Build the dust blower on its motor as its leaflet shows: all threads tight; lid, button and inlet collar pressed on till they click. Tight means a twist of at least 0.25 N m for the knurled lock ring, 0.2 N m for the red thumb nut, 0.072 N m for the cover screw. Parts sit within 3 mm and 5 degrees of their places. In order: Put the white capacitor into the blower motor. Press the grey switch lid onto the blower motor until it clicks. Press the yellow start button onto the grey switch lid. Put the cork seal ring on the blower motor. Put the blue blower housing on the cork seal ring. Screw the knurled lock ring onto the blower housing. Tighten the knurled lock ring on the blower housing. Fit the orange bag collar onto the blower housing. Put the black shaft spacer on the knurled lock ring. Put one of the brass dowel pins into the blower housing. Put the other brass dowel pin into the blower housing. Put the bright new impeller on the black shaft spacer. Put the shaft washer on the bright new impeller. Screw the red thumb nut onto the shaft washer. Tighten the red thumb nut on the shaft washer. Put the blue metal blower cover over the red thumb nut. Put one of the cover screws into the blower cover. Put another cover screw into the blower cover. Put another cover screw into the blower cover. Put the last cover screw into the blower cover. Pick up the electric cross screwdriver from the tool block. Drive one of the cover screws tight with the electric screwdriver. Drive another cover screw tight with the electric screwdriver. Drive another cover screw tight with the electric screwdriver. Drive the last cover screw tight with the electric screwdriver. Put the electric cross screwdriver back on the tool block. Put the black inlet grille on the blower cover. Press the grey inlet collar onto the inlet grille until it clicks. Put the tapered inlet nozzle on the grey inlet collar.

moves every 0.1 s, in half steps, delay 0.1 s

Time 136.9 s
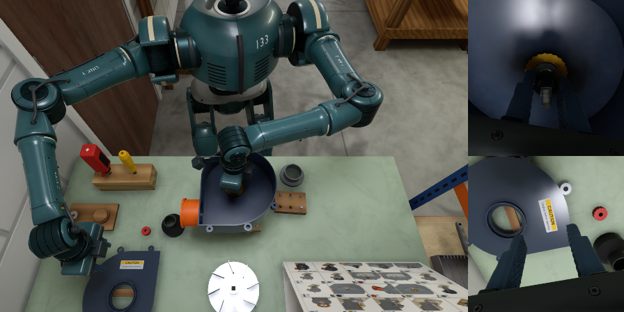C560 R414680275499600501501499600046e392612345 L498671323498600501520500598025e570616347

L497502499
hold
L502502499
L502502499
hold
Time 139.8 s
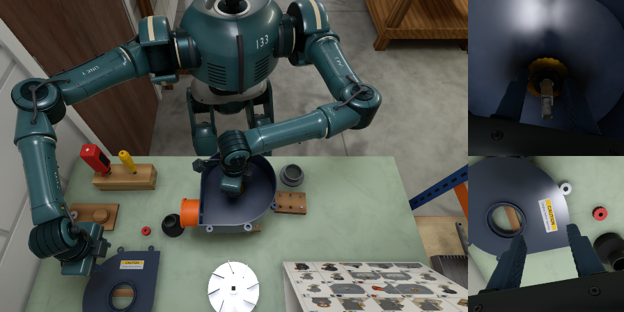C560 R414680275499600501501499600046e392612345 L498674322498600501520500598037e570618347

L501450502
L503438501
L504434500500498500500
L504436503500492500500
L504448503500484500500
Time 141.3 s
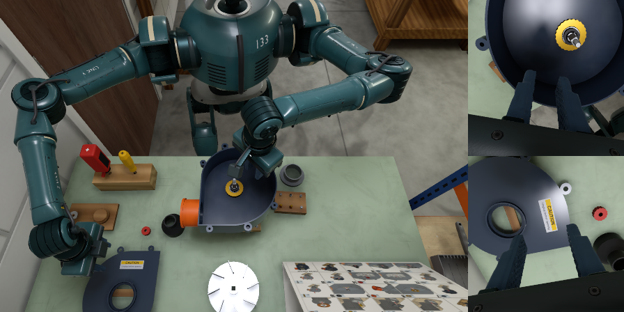C560 R414680275499600501501499600046e392612345 L511649320498600499430500571024e580603352

L533506500500432500500
L532506498500434500500e527488516
L534506497500432500500
L533506500500432500500
L533506500500432500500
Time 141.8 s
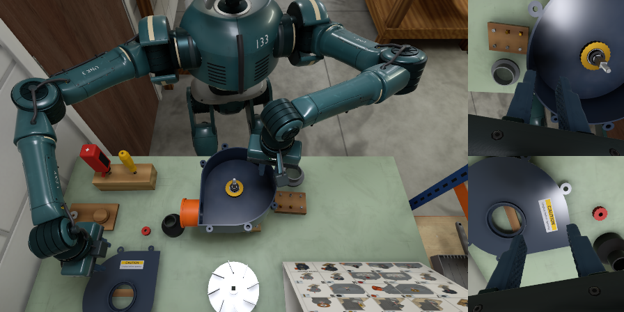C560 R414680275499600501501499600046e392612345 L521650319500600498401500513024e588600356

L532506498500432500500
L534506497500432500500
L534510497500432500500
L532520498500434500500
L530536499500434500500
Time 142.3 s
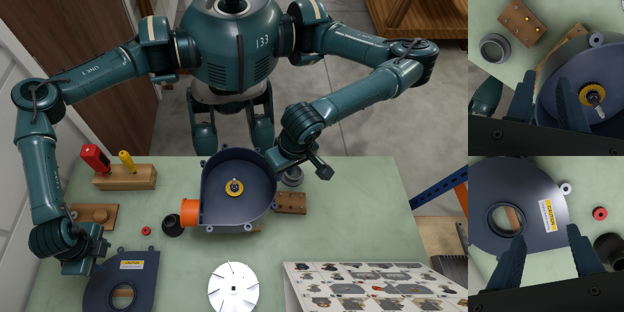C560 R414680275499600501501499600046e392612345 L532652318501600498414500449024e595599361

L532556498500432500500
L533574500500434500500e519516509
L531586501500438500500e518524505
L528594502500444500500
L522604501500452500500
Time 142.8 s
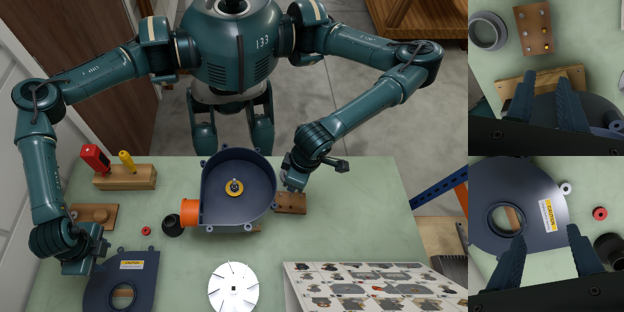C560 R414680275499600501501499600046e392612345 L541669318502600499460500408024e601604363

L518608500500460500500
L513600500500470500500
L511590499500478500500
L505578497500486500500
L502568499499492498500
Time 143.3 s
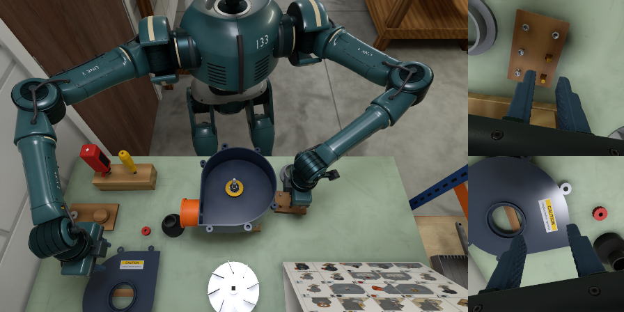C560 R414680275499600501501499600046e392612345 L546697319502600500494500400024e602617361

L500550500
L500536500
L502522499e496506497
L503512501
hold
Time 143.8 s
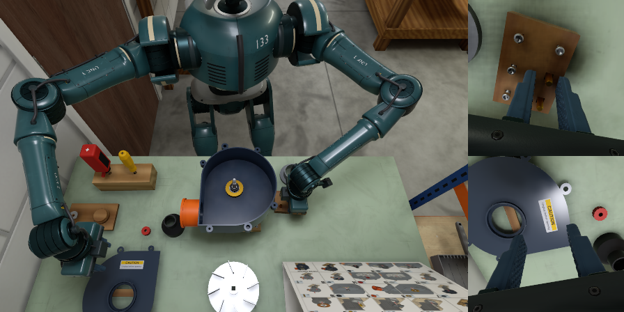C560 R414680275499600501501499600046e392612345 L547710319503600500498500400024e600623359

L500502500
hold
hold
L503500496
L506500495
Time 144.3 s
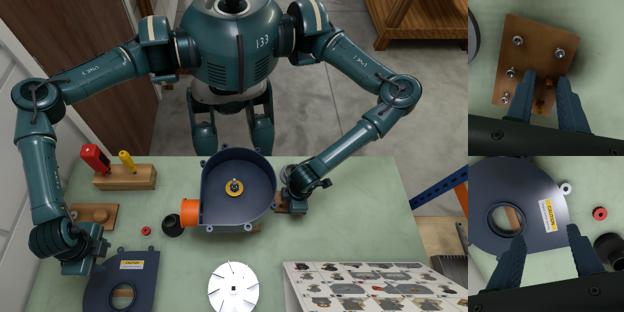C560 R414680275499600501501499600046e393612345 L547711318503600500498500400024e600624359

hold
L502500499500498500476
hold
hold
hold
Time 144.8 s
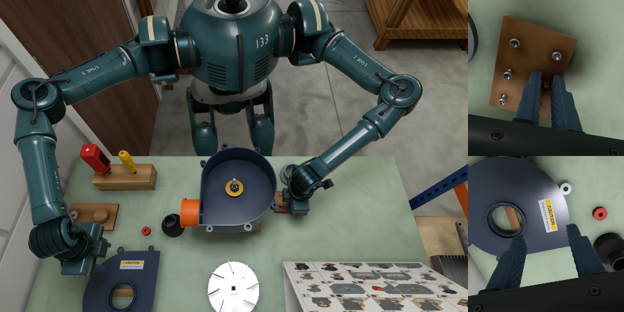C560 R414680275499600501501499600046e393612345 L548711318503600500499500400008e601624359

hold
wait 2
L500496500
L499490498
L499482498
L501474497
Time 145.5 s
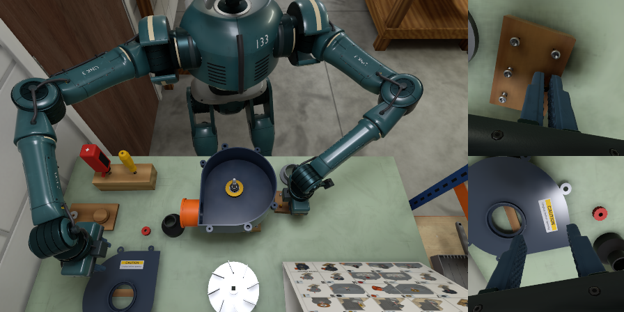C560 R414680275499600501501499600046e393612345 L548709318503600500499500400007e601623359

L501462497
L496450497
L489432496
L484414494500498500500
L481400487
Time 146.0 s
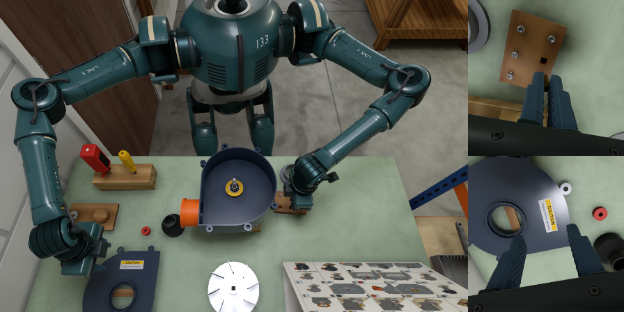C560 R414680275499600501501499600046e393612345 L547695317502600500499500400007e602617360

L476392482501498502500e482446500
L474394477502496499500
L472398473502494499500
L464402471500494500500
L455406466500494500500
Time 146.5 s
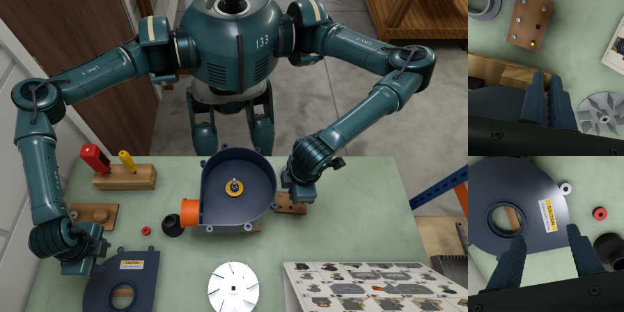C560 R414680275499600501501499600046e393612345 L539665311502600500503500400007e596604360

L440422457500494500500
L428440450500492500500
L423466444500490500500
L422490442497490499500
L431508448497492499500
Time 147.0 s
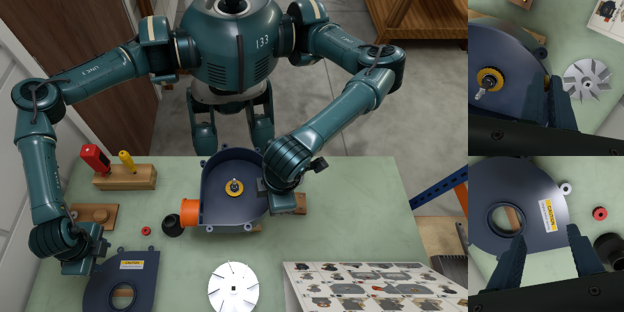C560 R414680275499600501501499600046e392612345 L521649298503600501511501401007e575597353

L444518456498492501500
L462524467498494501500
L479524479
L492518488
L499512494
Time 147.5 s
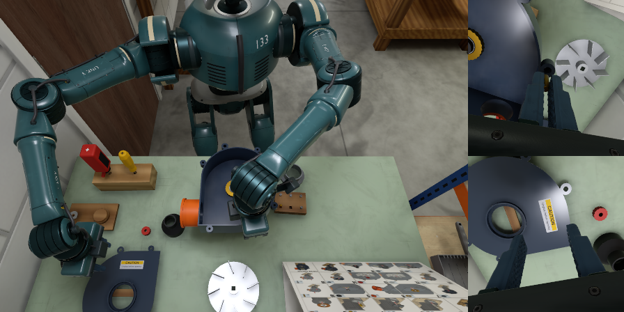C560 R414680275499600501501499600046e392612345 L509654289503600501515500401007e555603348

hold
hold
hold
L500502500
L500504500
L500506500
